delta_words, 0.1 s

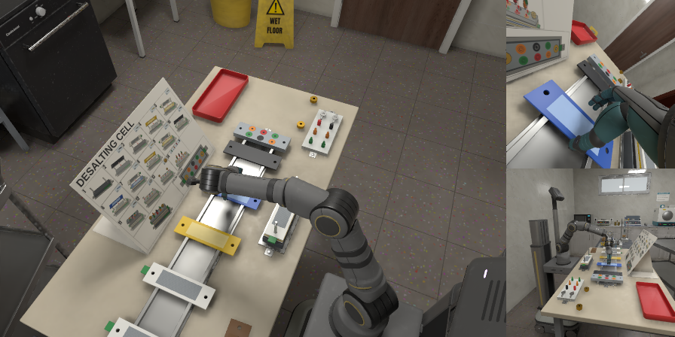R -72 988 662, 0 100 1, 40 -1 91, 66, tips 13 0 104, 18 78 105, 4 79 106. Base. Camera 1033, 0 80 60, 100 0 0

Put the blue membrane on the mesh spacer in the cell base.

R left 1 down 14t500500500m500500500
